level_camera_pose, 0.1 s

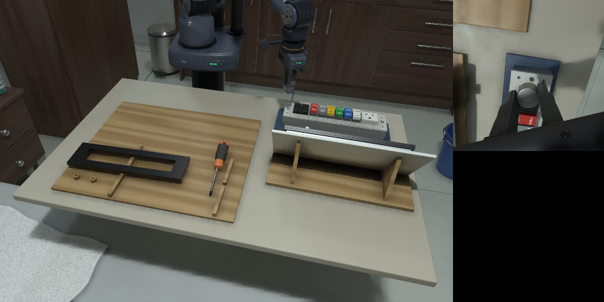R 194 578 997, 0 100 -1, -20 1 98, 27. Base. Camera 715, 0 64 76, 100 0 0
R548644499500600499480501598027 B500500500

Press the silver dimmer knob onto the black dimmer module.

R558647497501600499481501598000
